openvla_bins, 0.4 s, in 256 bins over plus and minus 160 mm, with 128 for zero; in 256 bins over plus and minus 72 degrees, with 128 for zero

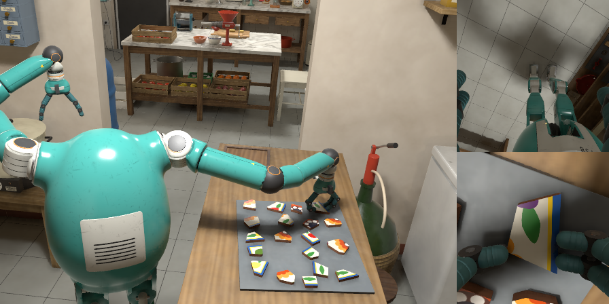R 365 229 1712, -4 89 46, 93 -14 35, 42, tips 0 -31 129, 12 28 130, -12 28 130. L -657 -149 1701, -4 89 46, 95 -11 30, 126, tips 0 75 145, 12 -74 147, -12 -74 147. Base. Camera 993, 4 -89 -46

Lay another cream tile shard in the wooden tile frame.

126 116 123 128 126 127 54 128 129 128 128 127 128 128 128 128 128 128 128 128 128 128 255 128 128 128 128 128 128 128 128 128 128 128 128
